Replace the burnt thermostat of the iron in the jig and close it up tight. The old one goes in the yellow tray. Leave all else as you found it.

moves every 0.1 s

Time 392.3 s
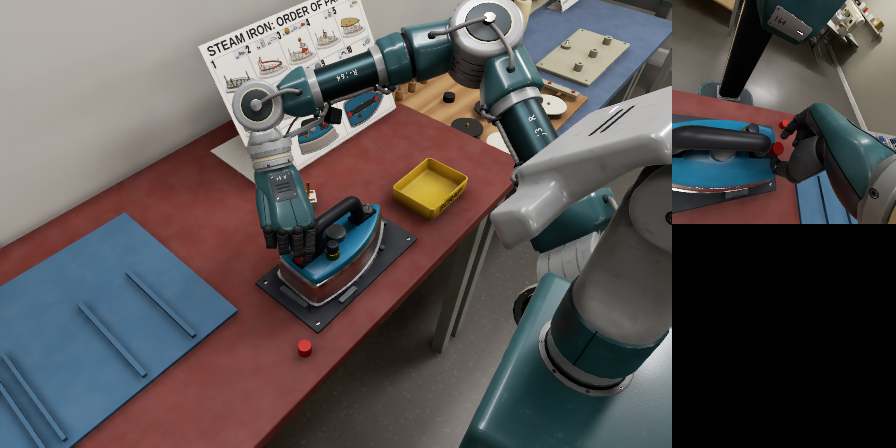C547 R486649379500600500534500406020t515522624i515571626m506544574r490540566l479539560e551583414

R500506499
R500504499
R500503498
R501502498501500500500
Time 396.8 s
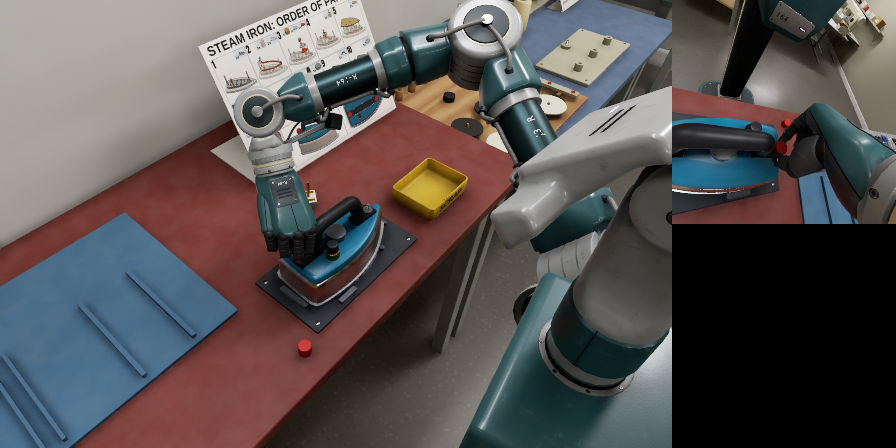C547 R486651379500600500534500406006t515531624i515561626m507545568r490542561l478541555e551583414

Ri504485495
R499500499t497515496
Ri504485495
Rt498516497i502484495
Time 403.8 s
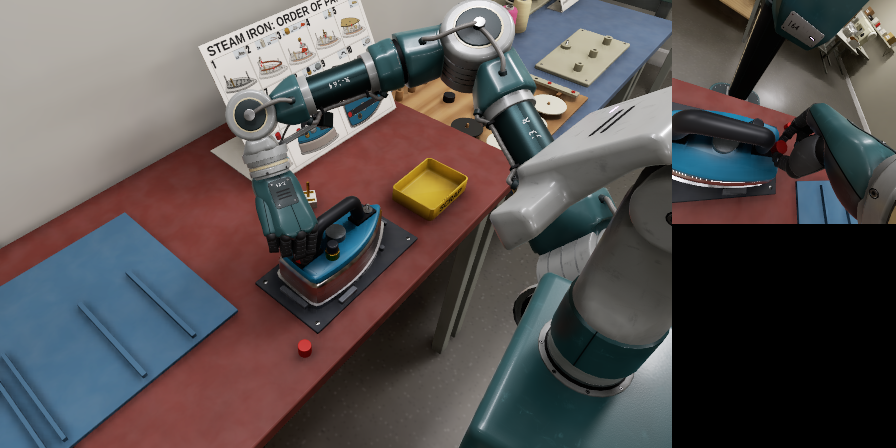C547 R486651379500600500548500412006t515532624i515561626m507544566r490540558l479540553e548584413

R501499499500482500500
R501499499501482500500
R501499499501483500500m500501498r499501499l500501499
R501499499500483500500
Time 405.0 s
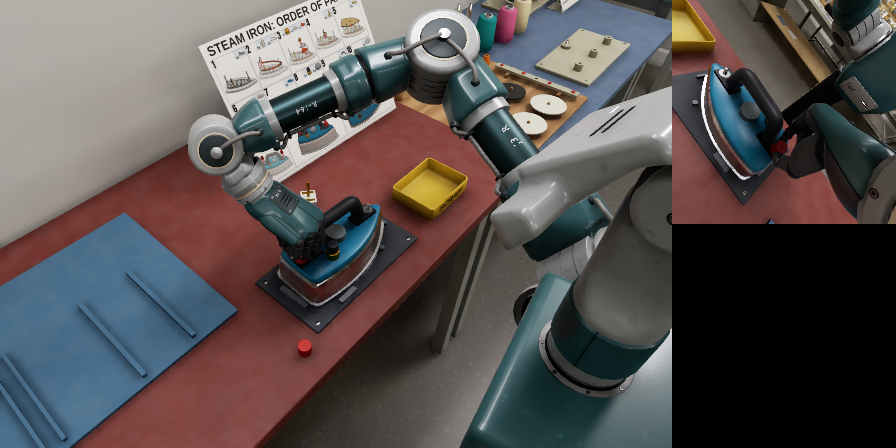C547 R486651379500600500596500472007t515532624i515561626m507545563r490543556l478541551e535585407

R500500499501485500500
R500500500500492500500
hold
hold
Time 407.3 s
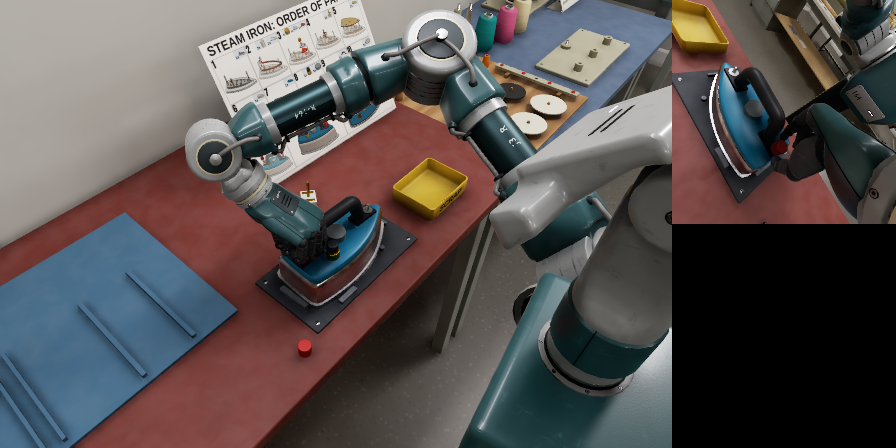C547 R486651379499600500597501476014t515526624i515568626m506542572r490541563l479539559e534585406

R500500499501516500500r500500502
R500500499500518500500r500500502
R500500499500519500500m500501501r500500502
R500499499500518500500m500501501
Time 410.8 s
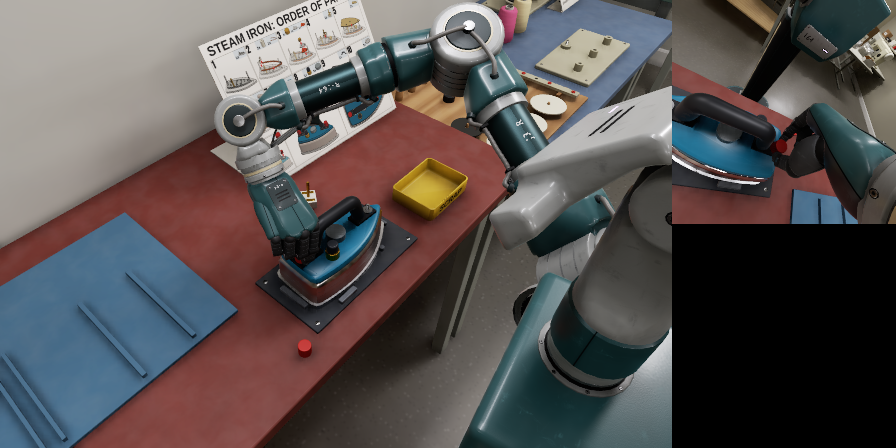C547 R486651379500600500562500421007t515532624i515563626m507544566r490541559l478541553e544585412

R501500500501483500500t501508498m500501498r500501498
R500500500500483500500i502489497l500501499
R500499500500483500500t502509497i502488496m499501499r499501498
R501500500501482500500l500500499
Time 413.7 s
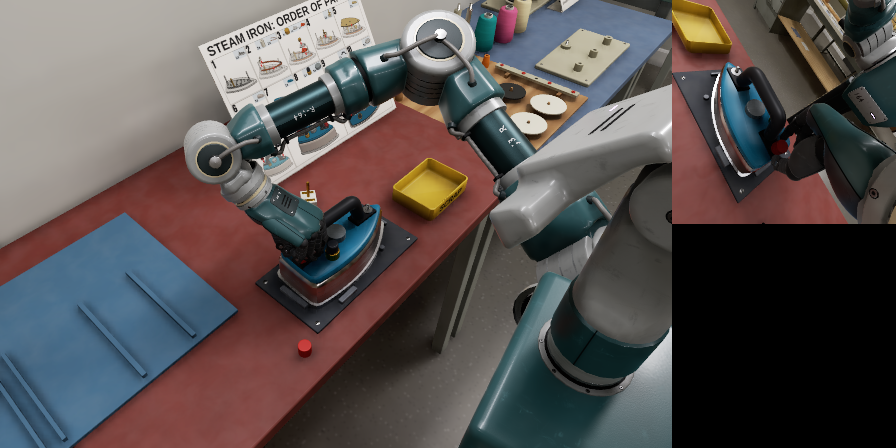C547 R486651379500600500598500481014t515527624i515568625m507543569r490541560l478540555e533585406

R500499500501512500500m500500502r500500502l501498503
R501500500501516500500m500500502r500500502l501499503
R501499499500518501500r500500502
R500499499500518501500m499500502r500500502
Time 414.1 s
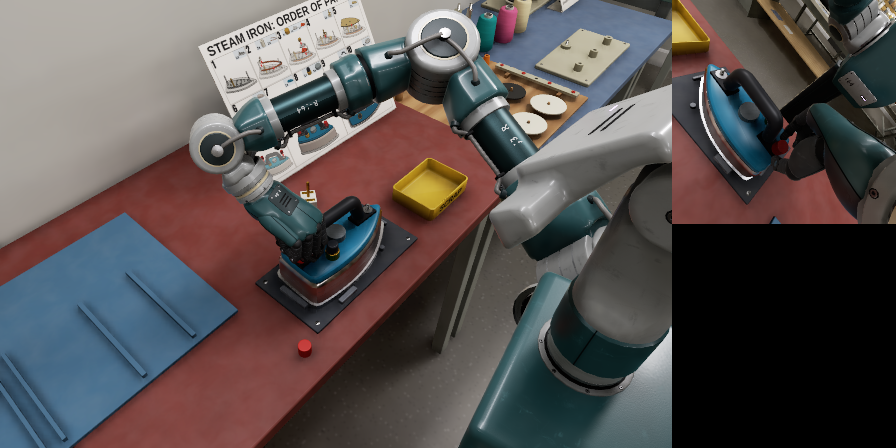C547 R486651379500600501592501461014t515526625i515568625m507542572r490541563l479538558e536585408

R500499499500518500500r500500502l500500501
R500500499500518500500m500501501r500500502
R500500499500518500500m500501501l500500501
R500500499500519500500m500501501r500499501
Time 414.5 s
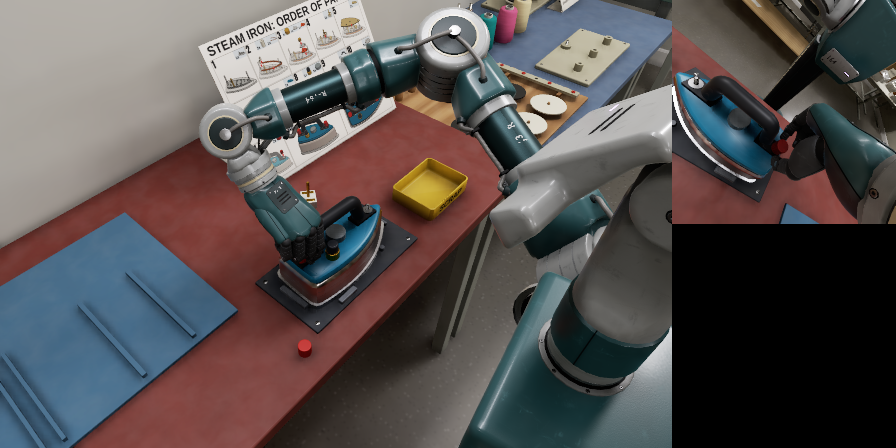C547 R486651379500600501578501437014t515526625i515568626m506543573r490541565l479538559e540585410

R500499499499519500500m500501501e511498505
R501499499499518500500m500501501
R501499498500518500500
R500499499500518500500
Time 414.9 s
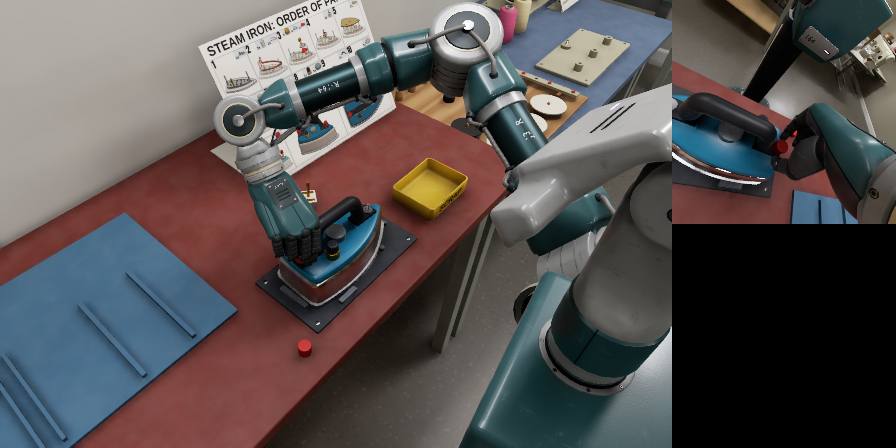C547 R486651379500600500557500418015t515526625i515568626m506544574r490540566l479539559e545585413

R500499499500518501500
R500500499500517501500
R501499499500515500500
R500499499500510500500
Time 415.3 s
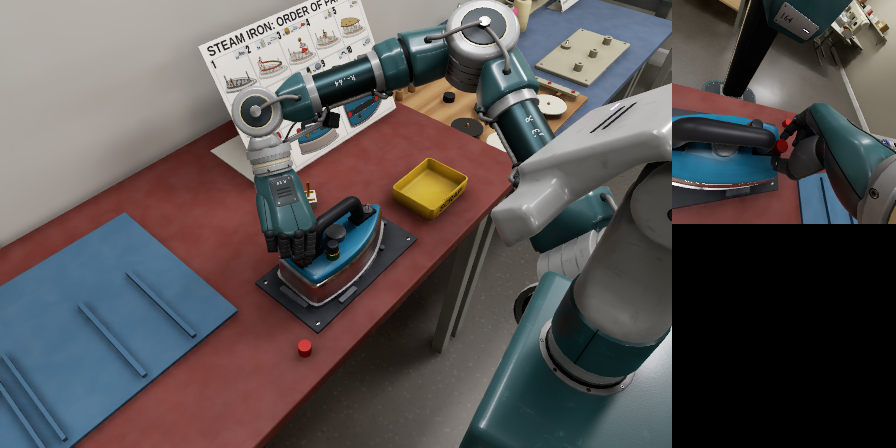C547 R486651379500600500535500406015t515526625i515568626m506544574r490540566l479539559e551585415

hold
hold
Rt500502500i500498500
Rt500506500i500495500
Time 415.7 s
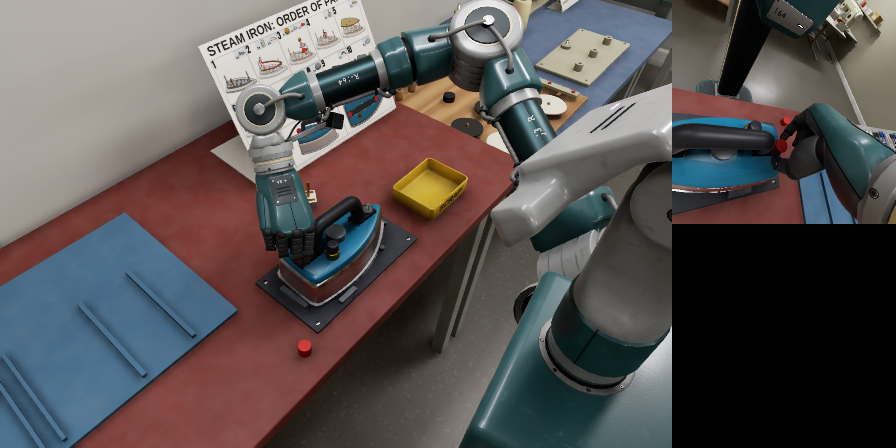C547 R486651379500600500532500405013t515527625i515567626m506544574r490540566l479539559e551584415

Ri500495500
Rt500505500i500494500
Rt500505500i500499500
Rt500505500
Rt500503499i501494499
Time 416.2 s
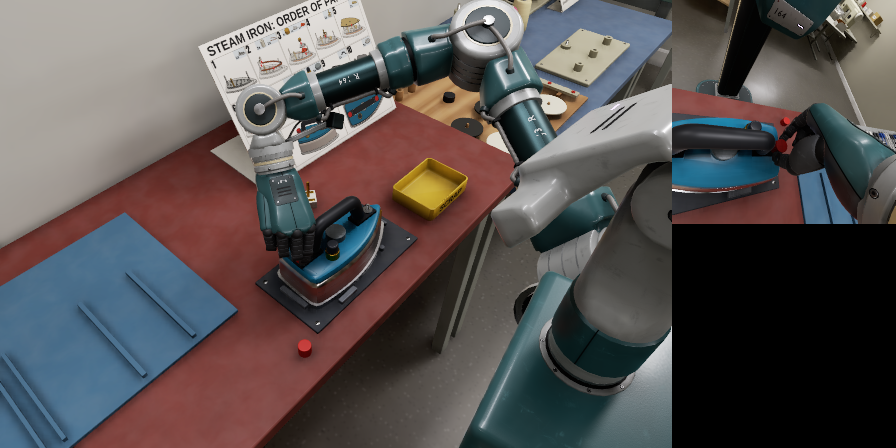C547 R486651379500600500532500405006t515533625i515565626m506544574r490540566l479539559e551585415

Rt501506497i502488497m500500498r500500498l500501498
Rt501510496i502484495m500500497r500500497l501500497
Rm500500497l501500497
Ri502487496m500500497r500500497l501501497
Rt501511497m500500497r500500497l500500497
Rm500500497l500500498
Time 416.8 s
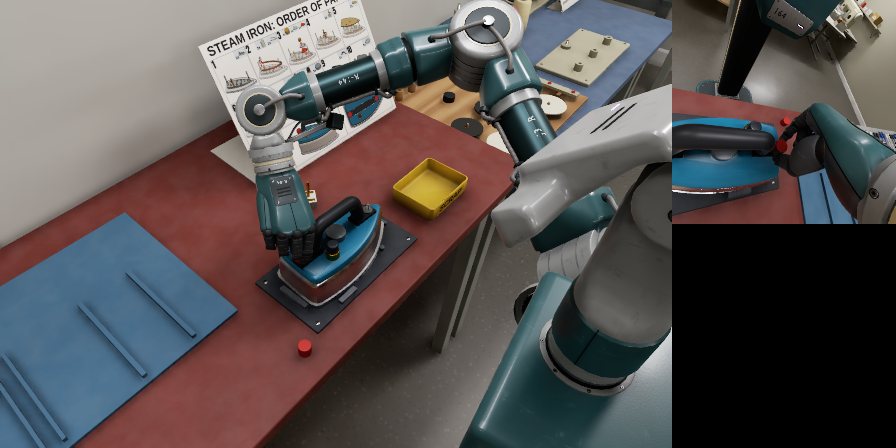C547 R486651379500600500532500405005t515533624i515563626m506544570r490540561l479539555e551585415

R500499499500494500500m500500497r500501497l500500498
R501499499500487500500
R500499499501483500500m500500497r500501497l500501498
R500499499501482500500
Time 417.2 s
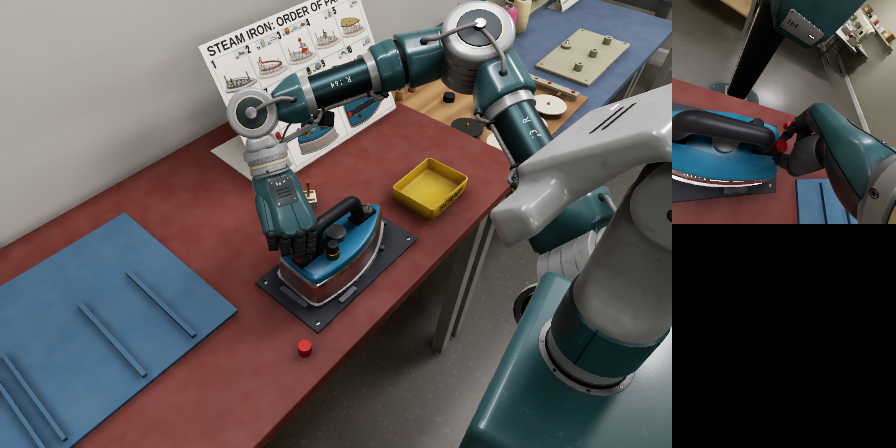C547 R486651379500600500546500411005t515534624i515563626m507544566r490541558l479540553e548585414

R501500500500483500500t501510497m500500497r500501498l500501499
R501500500500483500500
R501499500501483500500e487498493
R501500499501482500500m500501499r500501499l500501499
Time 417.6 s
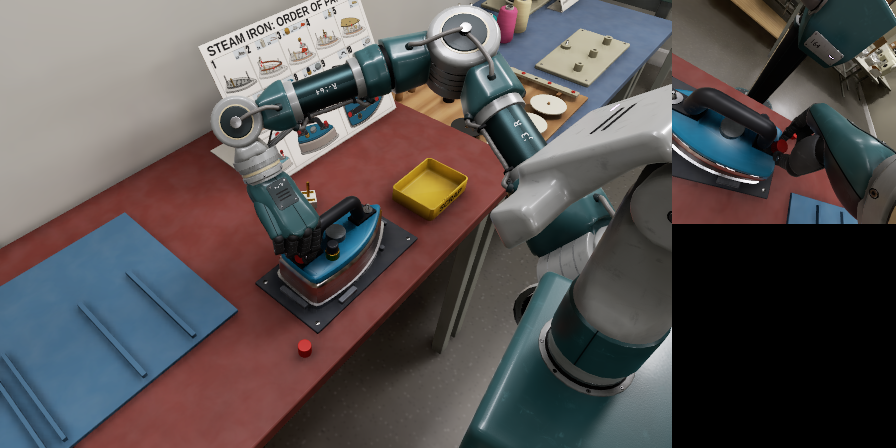C547 R486651379500600500568500426005t515534624i515563626m507544564r490542557l479541551e543585412

R501500499500482500500
R501499500500483500500
R501500500501483500500
R501500500501482500500
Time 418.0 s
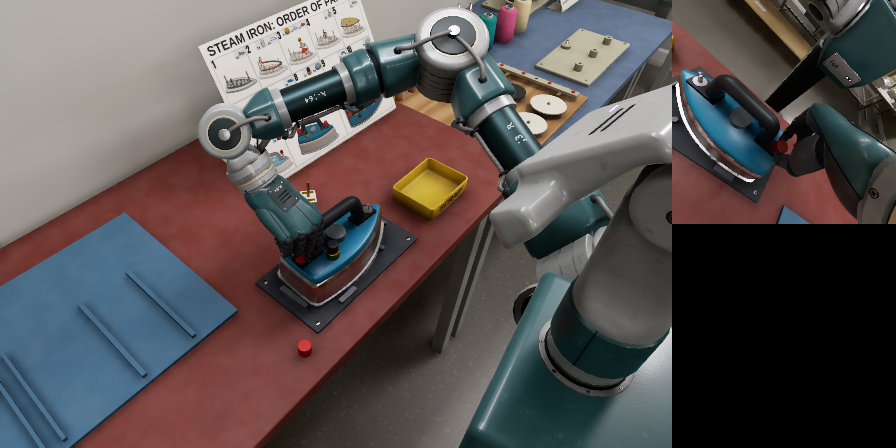C547 R486651379499600500584501446006t514533624i515563626m507545563r490542556l478542551e538585410

R501499500501482500500
R501499500501483500500
R501500500500483500500
R501500500500483500500
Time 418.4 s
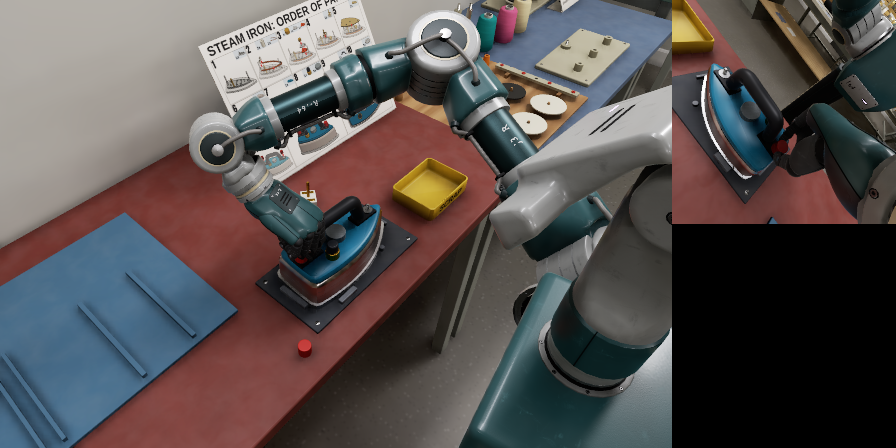C547 R486651379499600500595501470006t514533624i515563626m507545563r490542556l478542551e535586408

R501500500501488500500
Rt504511497r500501500
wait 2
R500500499500500500500
hold
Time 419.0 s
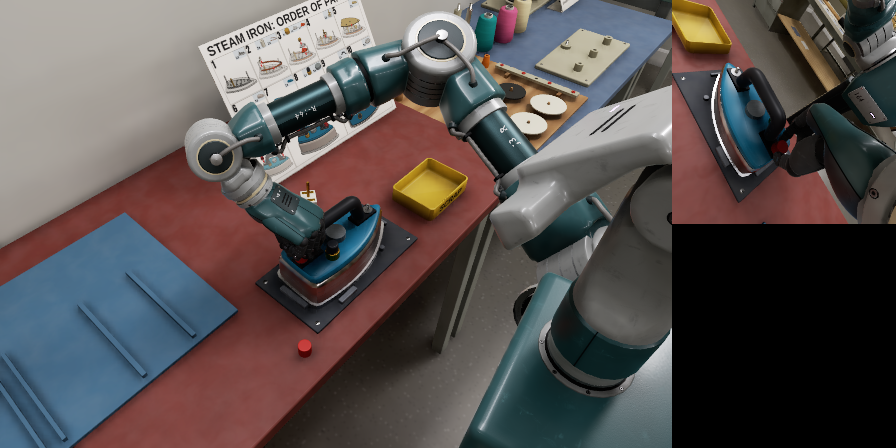C547 R486651379499600500598501481006t514533624i515563626m507545563r490543556l478542551e534586407

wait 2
Rt503508498i501491498
Rt501502499i500497499
Rt500499500i500501500
Rt500499500i500501500
Rt500498500i500502500
Rt500498500i500502500
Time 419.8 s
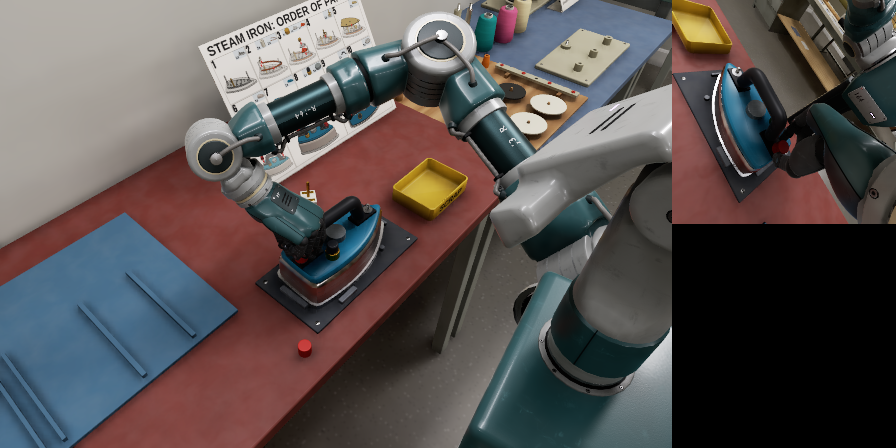C547 R486651379499600500598501481009t514531624i515565626m507545563r490543556l478542551e534586407

R501499498t501495500i500504500m500500502r500499502l500499501
Ri500503499m500498504r500498503l500499503
Ri500501499m500498507r500497504l501498506
Rm500499507r500499506
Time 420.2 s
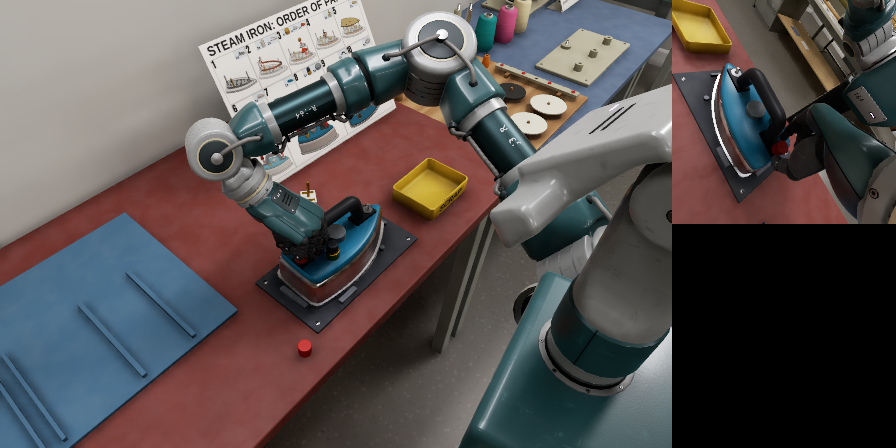C547 R486651379499600500598501481014t515527624i515568625m507543569r490540560l479540555e534585407

Rt500499500m499500506r500499505
Rm499501503r500500504l500500502
R500500499500502500500m500500502l500500502
R500500499500508500500m500500502r500500502
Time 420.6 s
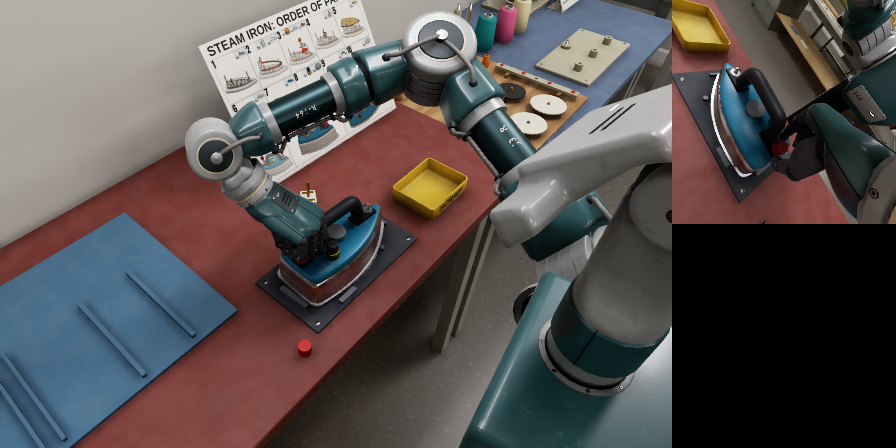C547 R486651379499600500598501478015t515526624i515568625m506543573r490540565l479539558e534585407

R500500500500515500500l500500502
R501500500501517500500
R501499498500517500500
R500499498500517500500
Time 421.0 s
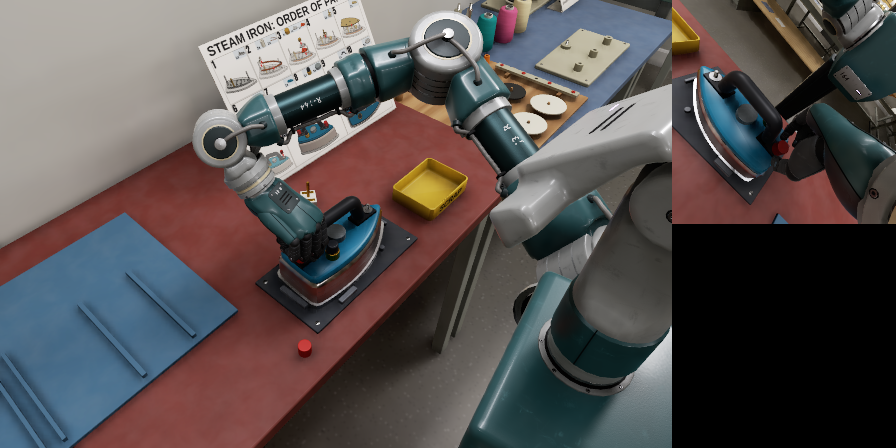C547 R486651379499600500589501454015t515526624i515568625m506543574r490540566l479539560e537586409

R500499499500518500500
R500500499500518500500
R500500499500517500500
R500500498500517500500
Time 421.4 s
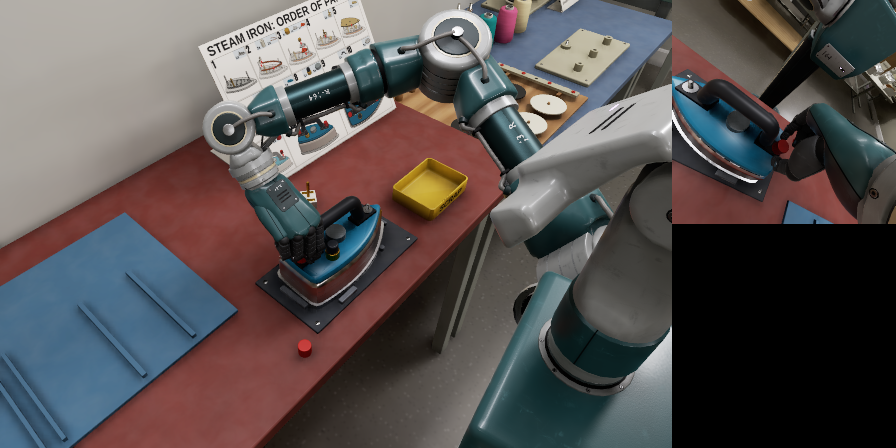C547 R486651379500600501574500433015t515526624i515568625m506543574r490540566l479539560e540587411

R500499498500517500500e510498504
R501499499500517500500
R501499498500517500500
R501500499500517500500
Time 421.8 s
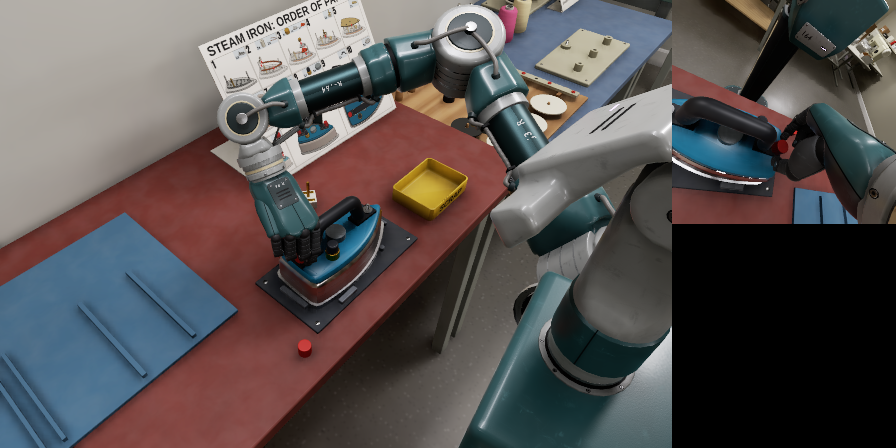C547 R486651379500600501554500416015t515526624i515568625m506543574r490540566l479539560e545586413

R500499499500517500500
R500499499500517500500
R500500499500516500500
R500500499500509500500
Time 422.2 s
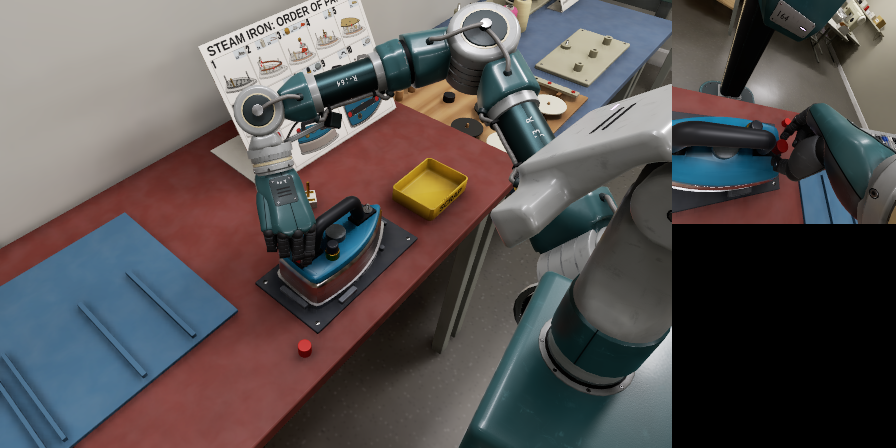C547 R486651379501600500532500405015t515526624i515568625m506543574r490540566l479539560e551586415

R500500499500503500500
hold
hold
Rt500503500i500498500
R501499498t500504500i500497500
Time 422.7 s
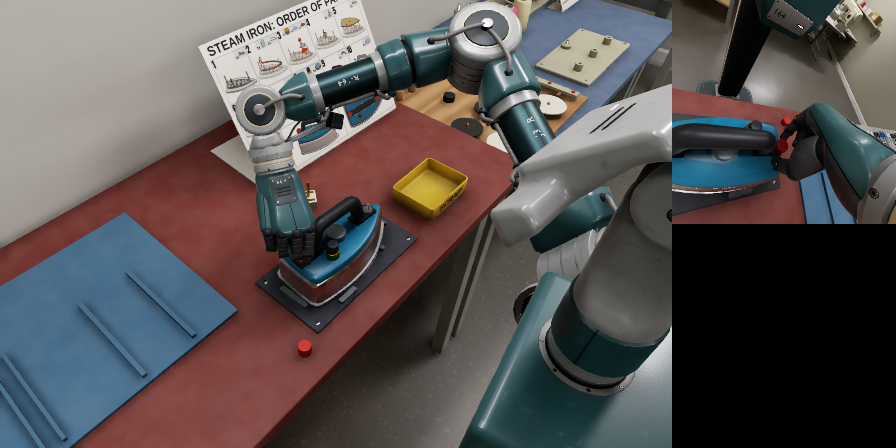C547 R486651379501600500532500405013t515527624i515568625m506543574r490540566l479539560e551586416

Rt500504500i500497500
Rt500504500i500496500
Rt500504500
Ri500499500
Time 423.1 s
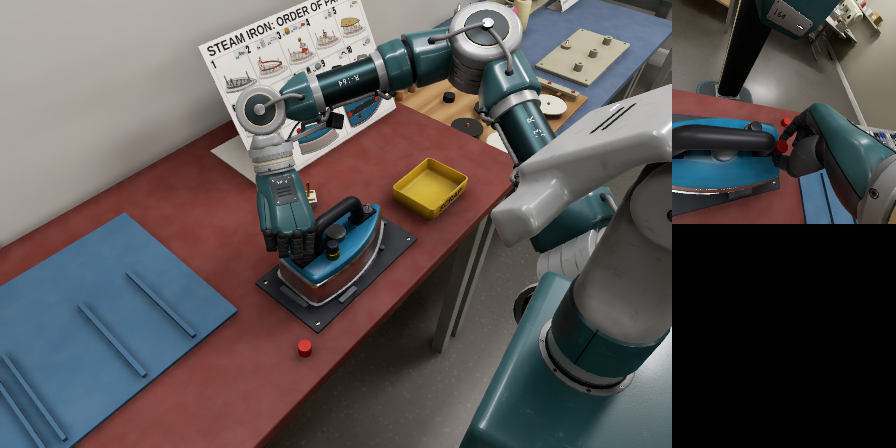C547 R486651379501600500532500405007t515532624i515566625m506543574r490540566l479539560e551586416

Rt500501500i500501500
Rt500503499i500496499l500500499
Rt501507498i501491498m500500497r500500497l500500498
Rt501510497i501488497l501500497
Rm500500497r500500497
Rt501510497m500500497r500500497l501501497
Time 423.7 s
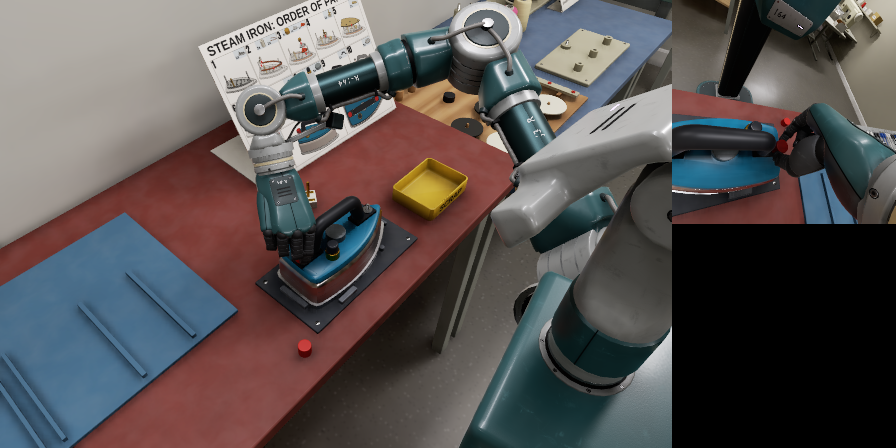C547 R486651379501600500532500405005t515533624i515563625m506543571r490540563l479539557e551586416

Rm500500497r500500497
Rm500500497r500500497l500500498
R500500499500498501500m500500497r500500497l500500498
R500500499500492501500
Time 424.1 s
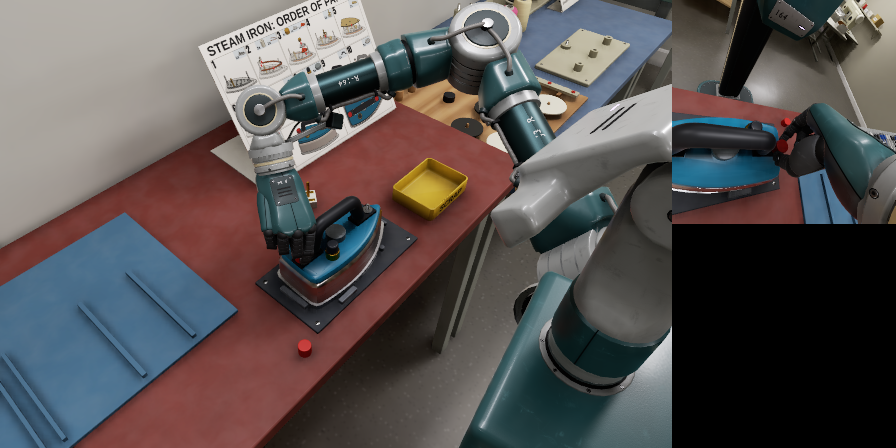C547 R486651379500600500534500406005t515534624i515564625m506543567r491540559l479540554e551586416

R500500499500486500500m500500497r500501498l500501498
R500500499501483499500
R500499499501483500500e486498494
R500499499500483500500i502489497m500501498r499501499l500501499
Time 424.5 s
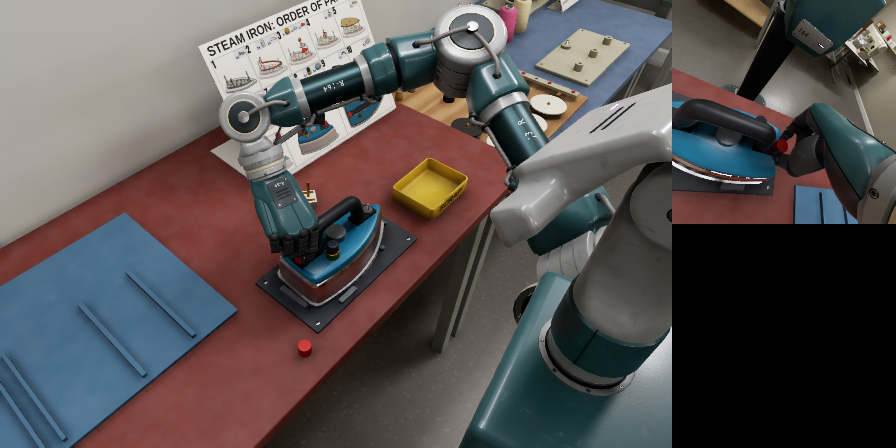C547 R486651379500600500556500417005t516534624i515564625m506543564r491541558l479541552e546586414

R501500499500482500500
R501500499500482500500
R501499499501483500500m500501499r500501499l500500499
R500499499501483500500
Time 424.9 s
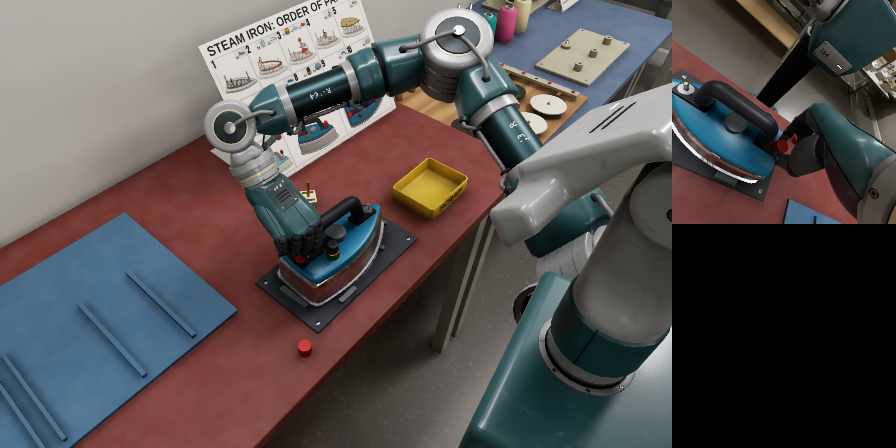C547 R486651379500600500576500435006t515534624i515564625m506545563r490542556l478542551e541586412

R500500499500483500500
R501500499500483500500
R501500499501483500500
R500500499501482500500
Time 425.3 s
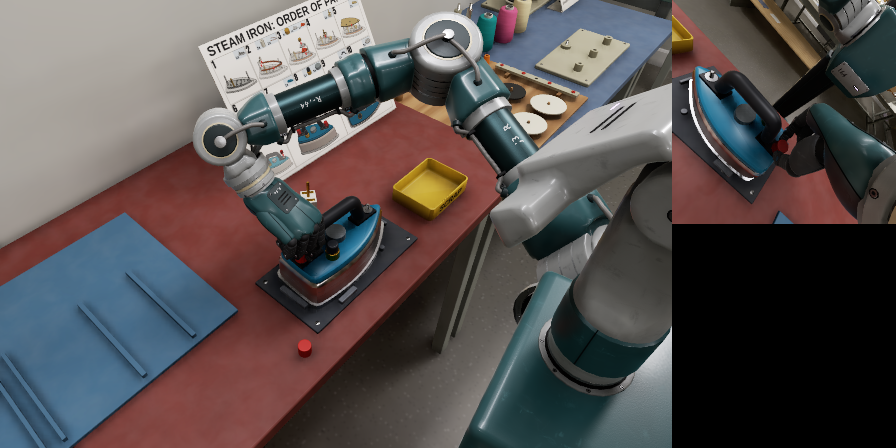C547 R486651379500600500590500457006t515534624i515564625m506545562r490542556l478542551e537587410

R500500499500483500500e491497493
R501500499500483500500
R500499500501484500500
hold
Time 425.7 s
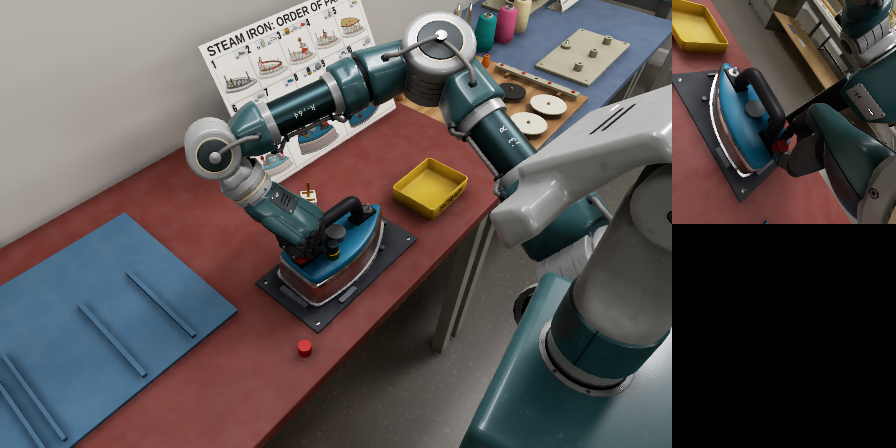C547 R486651379500600500598500479006t515534624i515564625m506545562r490542556l478542551e534586407

R500500500500497500500
hold
hold
R500500499500500500500
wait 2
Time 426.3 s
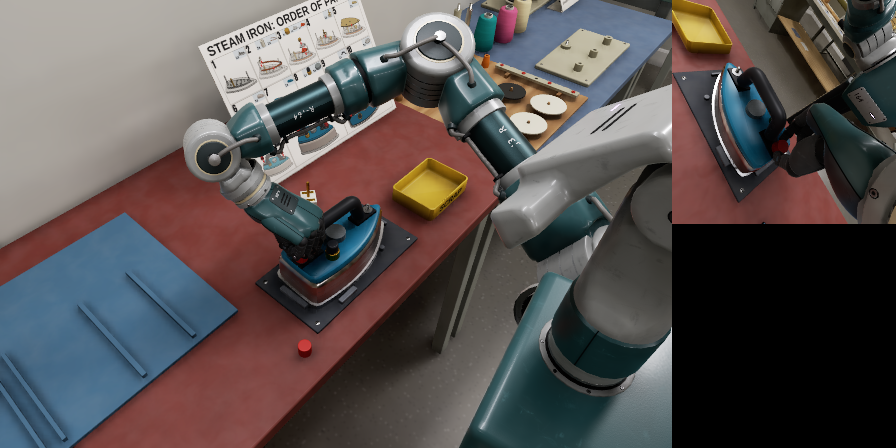C547 R486651379500600500598500481007t514533624i515565625m506545562r490543556l478542551e533586407

hold
Rt500507498i501491497r500501500
Rt500503499i500497499
Rt500499500i500501500r500499500
Rt500499500i500501500r500499500
Rt500498500i500501500
Rt500497500i500502500
Ri500503500
Rt500497500i500502500m500500501
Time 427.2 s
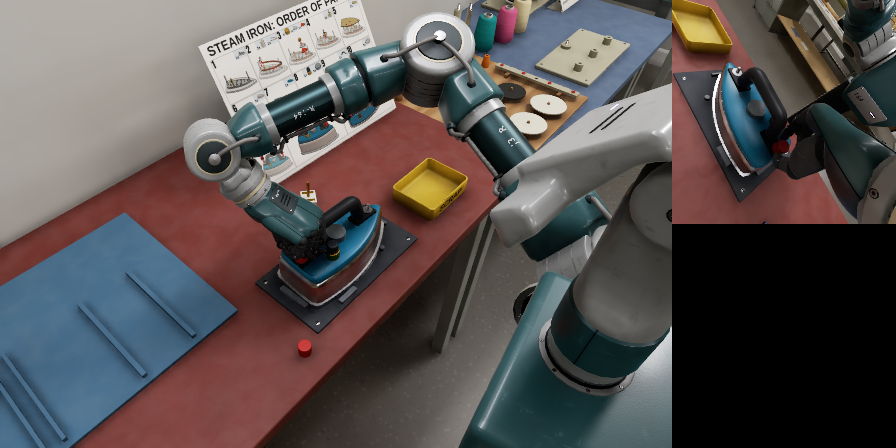C547 R486651379500600500598500481012t514530624i515568625m506545562r490542556l478542551e534586407

Rt500497500i501500500m500499505r500498503l500499501
Rt501497500i500499500m500499506r500499506l500498505
R501499498500501500500m500500506r500499505l500499504
R501499498501507500500m500501504l501499506
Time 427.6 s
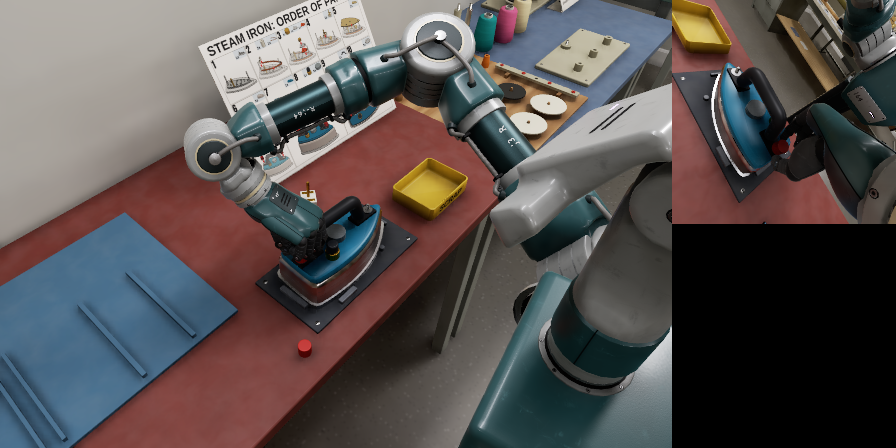C547 R486651379500600500598500479014t515527624i515568625m506544569r490540562l478540555e534586407

R501499499501514500500t500499501m500501503r500500502
R501500500500517500500m500500502r500500502l501499504
R500500499500518500500m500500502r500500502
R500500498500518500500r500500502l500500501
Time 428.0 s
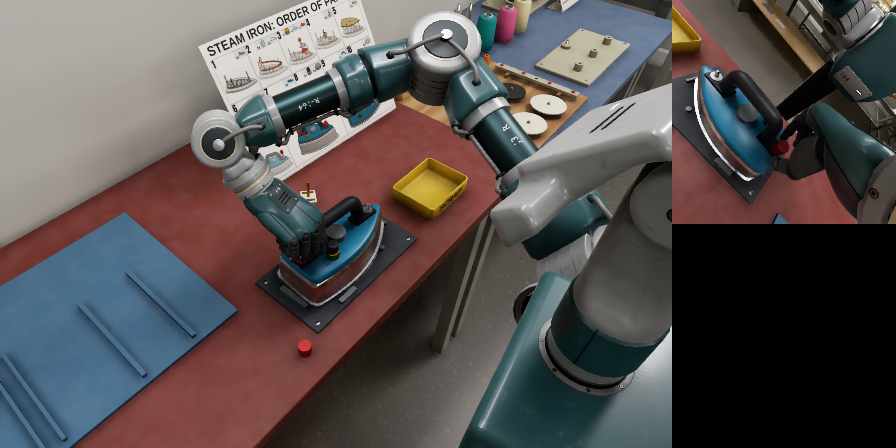C547 R486651379500600500589500455015t515526625i515568625m507545572r490540564l479539559e536586409

R500499498500517500500m500500502r500500502
R500499498500517500500
R500499499500517500500
R500499499500517500500m500499501
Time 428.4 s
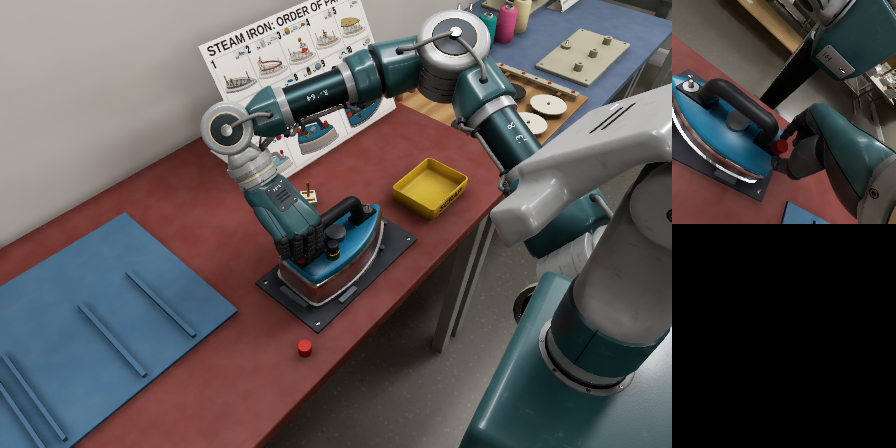C547 R486651379500600500575500434015t515526625i515568625m507544573r490540566l479539560e540587411

R500500498500517500500e510498504
R500500498500517500500
R500499498500517501500
R501499499500517501500
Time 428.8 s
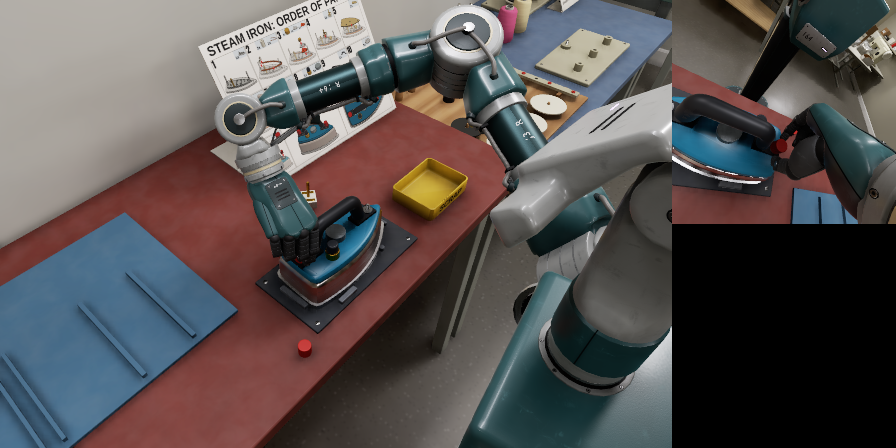C547 R486651379500600500555500417015t515526625i515568625m507543574r490540566l479539560e545586413

R501499499500517500500
R500499499500517500500
R500500498500517500500
R501500498500511500500
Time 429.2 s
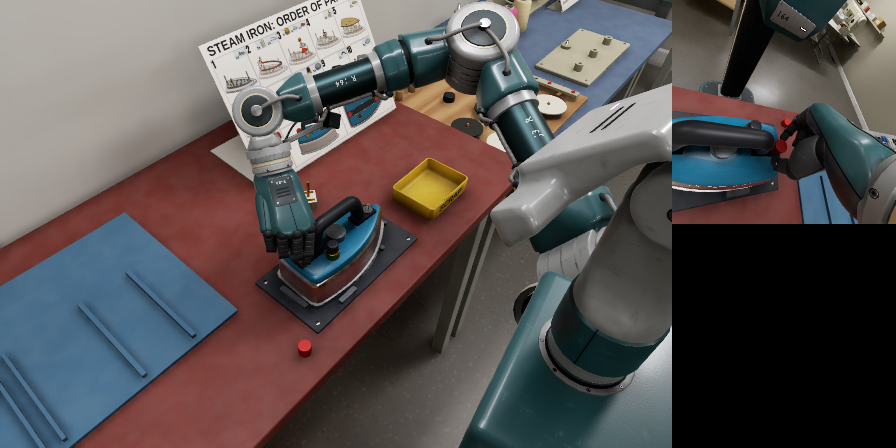C547 R486651379501600500533500406015t515526625i515568625m507543574r490540566l479539560e550586415

hold
hold
Rt500504500i500498500
Rt500506500i500495500
Rt500506500
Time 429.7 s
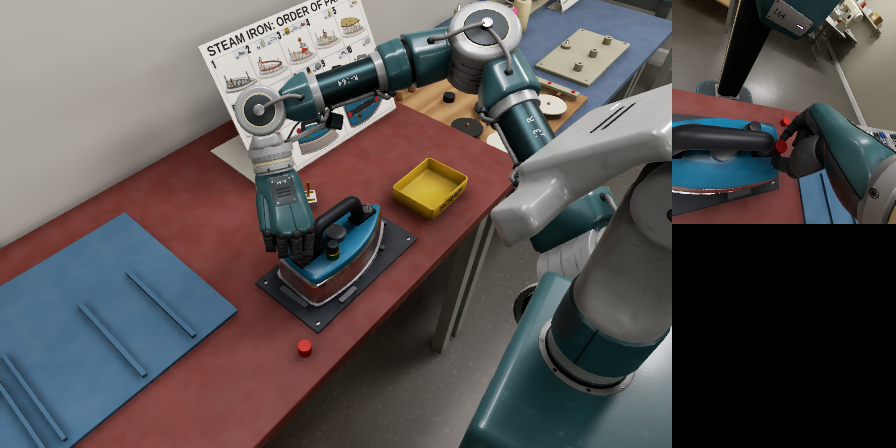C547 R486651379500600500532500405011t515529625i515566625m507543574r490540566l479539560e551586416

Rt500506500i500495500
Rt500502499i500498499
Rt501506498i501494498m500500499r500500499l500500499
Rt501507498i501493498m500500497r500500497l500500497
Rt501507498l501500497
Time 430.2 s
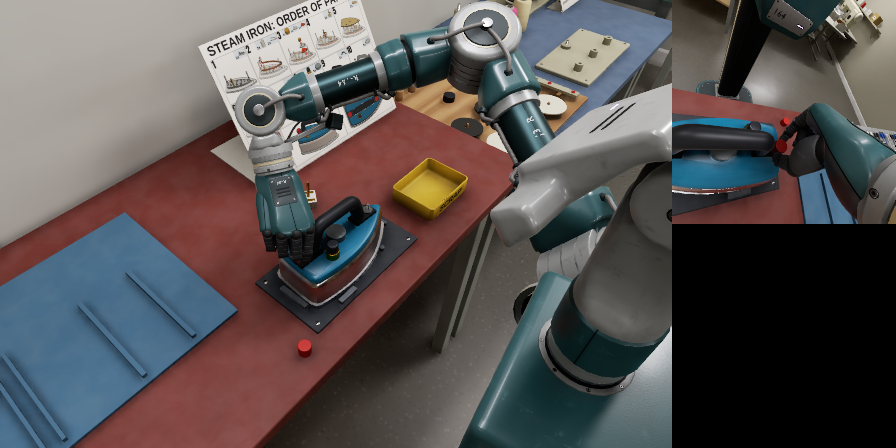C547 R486651379500600500532500405007t515532624i515563625m507544572r490540564l479539558e551586416

Rt501507498m500500497r500500497
Ri501493498m500500497r500500497l501501498
Rm500500497l500500498
R501499499500494500500m500500497r500500497l500500498
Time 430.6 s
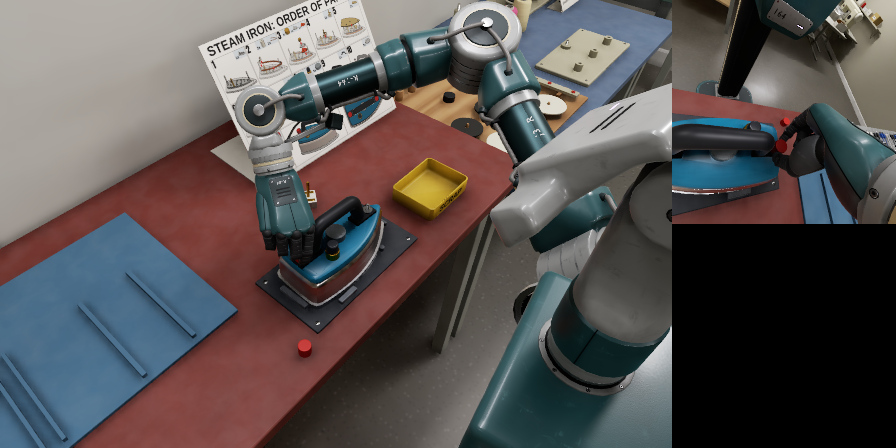C547 R486651379500600500533500406006t515532624i515563625m507544568r490540561l479539555e551586416

R501499499500486500500
R500500499500483500500t501508498m500500497r500501498l500501498
R500499499501483500500i501492498
R501499499501483500500m500501498r499501499e487498494
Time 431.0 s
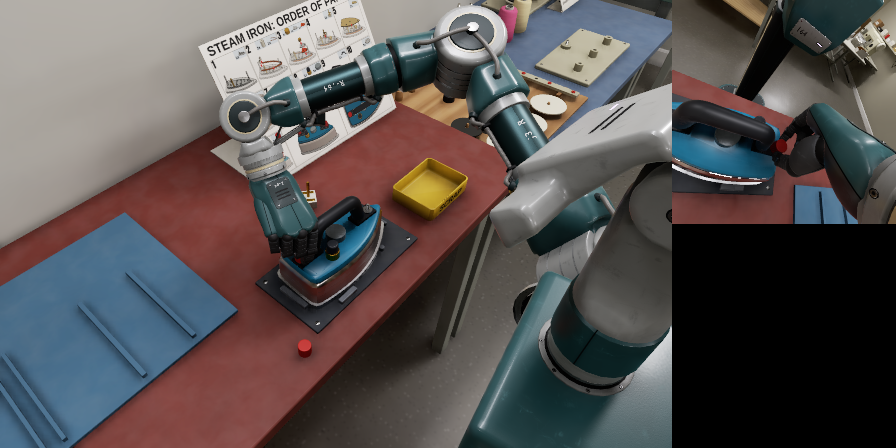C547 R486651379500600500555500417006t515533624i515564625m507544565r491541558l479540553e546586414

R501499499500482500500i501491498m500501498r499501499l500501499
R501499499500482500500r500501498
R501500499500483500500l500501499
R501499499501483500500t501509498i502490497r500501499l500501499
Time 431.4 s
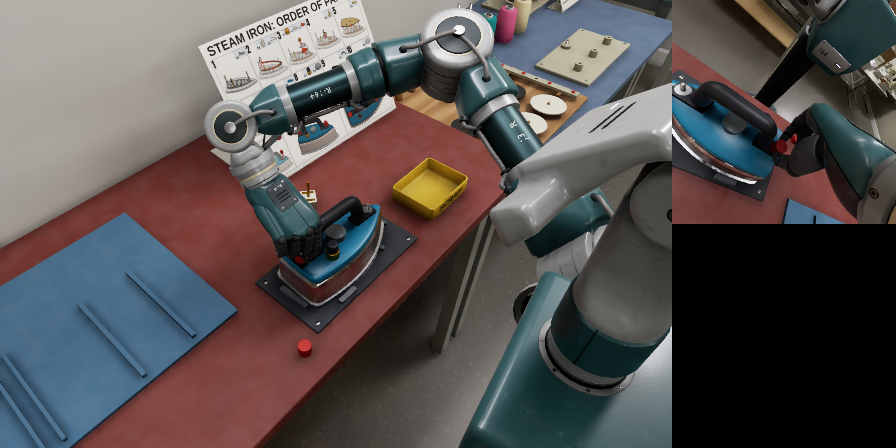C547 R486651379500600500575500434007t515532624i515563626m507545564r490542557l478541552e541586412

R501499500501483500500t501510497i502489497m500500499
R501500499500483500500t501511497
R501500499500483500500
R501500499501483500500i502488497r500501499
